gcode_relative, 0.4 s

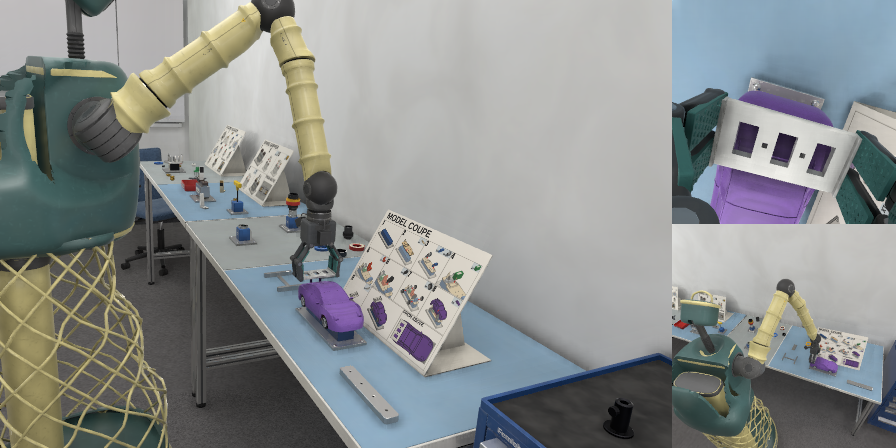R 494 -560 962, 1 1 -100, 98 -17 0, 90. Base. Camera -289 -1691 1472, 58 78 -26, 81 -58 6

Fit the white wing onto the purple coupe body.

G91 G1 X0.1 Y-0.1 Z-2.3 A0.0 B0.0 C0.0 S80.3
